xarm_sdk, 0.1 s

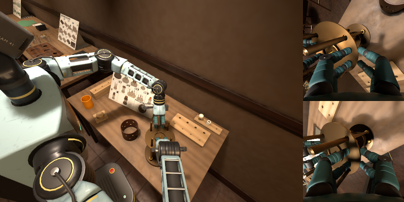R 391 -201 209, 25 39 -89, -48 -75 -46, 20, tips 19 -15 129, 19 20 131, -19 21 130, -19 -14 128. L 462 -88 206, -22 -35 -91, 49 77 -41, 12, tips 19 17 131, 19 -11 129, -19 -11 129, -19 18 131. Base. Camera 166 -407 857, 41 55 -72, 81 -58 2
right.set_servo_cartesian([390.5, -200.5, 209.3, -152.7, 0.1, -32.9])
right.set_gripper_position(149)
right.move_thumb(18.7, -15.3, 129.1)
right.move_index(18.6, 20.4, 130.8)
right.move_middle(-18.6, 20.8, 130.5)
right.move_ring(-18.6, -14.3, 128.4)
left.set_servo_cartesian([461.8, -87.8, 206.0, -155.6, 0.2, 147.4])
left.set_gripper_position(92)
left.move_thumb(18.9, 16.9, 130.6)
left.move_index(18.6, -11.4, 128.7)
left.move_middle(-18.6, -10.9, 129.1)
left.move_ring(-18.6, 17.6, 130.6)
base.move(0.0, 0.0, 0.0)

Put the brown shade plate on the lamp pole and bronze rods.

right.set_servo_cartesian([389.3, -201.8, 213.6, -153.0, 0.1, -32.8])
right.set_gripper_position(242)
right.move_thumb(18.7, -23.3, 130.1)
right.move_index(18.6, 27.4, 130.8)
right.move_middle(-18.6, 27.8, 130.4)
right.move_ring(-18.6, -22.3, 129.4)
left.set_servo_cartesian([463.2, -85.8, 209.3, -155.6, 0.2, 147.4])
left.set_gripper_position(201)
left.move_thumb(18.9, 23.9, 130.6)
left.move_index(18.6, -21.4, 129.7)
left.move_middle(-18.6, -20.9, 130.1)
left.move_ring(-18.6, 24.6, 130.6)
base.move(0.0, 0.1, 0.0)
